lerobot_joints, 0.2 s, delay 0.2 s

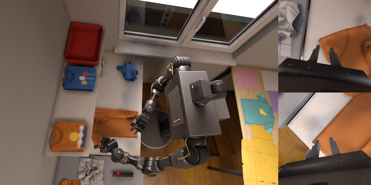R joints 3 4 -59 103 2 -73 10, 329 77 64, 31 35 -88, 75 -66 0, 32. L joints 26 14 -32 76 -37 -62 57, 600 163 58, 43 -8 -90, -19 -98 0, 32. Torso joints 854. Base. Camera 489 202 1434, -16 -32 -93, -99 8 14
{"right_j1.pos": 3.2, "right_j2.pos": 4.4, "right_j3.pos": -59.3, "right_j4.pos": 102.7, "right_j5.pos": 1.7, "right_j6.pos": -73.1, "right_j7.pos": 10.2, "right_grip.pos": 29, "left_j1.pos": 26.3, "left_j2.pos": 14.0, "left_j3.pos": -31.6, "left_j4.pos": 76.3, "left_j5.pos": -37.1, "left_j6.pos": -62.1, "left_j7.pos": 57.0, "left_grip.pos": 29, "t1.pos": 854.1, "forward.pos": 0.0, "left.pos": 0.0, "turn_left.pos": 0.0}

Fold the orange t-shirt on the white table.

{"right_j1.pos": 4.8, "right_j2.pos": 2.6, "right_j3.pos": -64.9, "right_j4.pos": 95.1, "right_j5.pos": 4.6, "right_j6.pos": -67.8, "right_j7.pos": 10.6, "right_grip.pos": 29, "left_j1.pos": 30.4, "left_j2.pos": 12.3, "left_j3.pos": -36.4, "left_j4.pos": 65.0, "left_j5.pos": -29.9, "left_j6.pos": -55.0, "left_j7.pos": 52.6, "left_grip.pos": 29, "t1.pos": 854.1, "forward.pos": 0.0, "left.pos": 0.0, "turn_left.pos": 0.0}
